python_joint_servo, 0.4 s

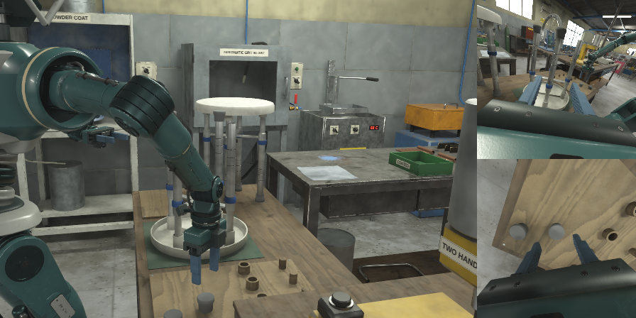R joints 81 103 -126 114 -109 48 -80, 209 -487 98, 0 0 -100, 99 12 0, 62. L joints 68 59 -101 90 12 54 -128, 458 143 292, 12 -99 0, -99 -12 0, 56. Torso joints 448. Base. Camera -476 -1082 607, 78 58 -25, 60 -80 2
right.servo_j([1.405, 1.801, -2.198, 1.985, -1.910, 0.846, -1.389])
right.gripper.move(0.062)
left.servo_j([1.192, 1.031, -1.770, 1.576, 0.204, 0.941, -2.232])
left.gripper.move(0.056)
torso.move(0.448)
base.move(0.000, 0.000, 0.000)

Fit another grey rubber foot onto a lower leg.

right.servo_j([1.254, 1.569, -2.312, 1.806, -1.963, 0.559, -1.234])
left.servo_j([1.186, 1.028, -1.770, 1.570, 0.205, 0.944, -2.238])
torso.move(0.451)
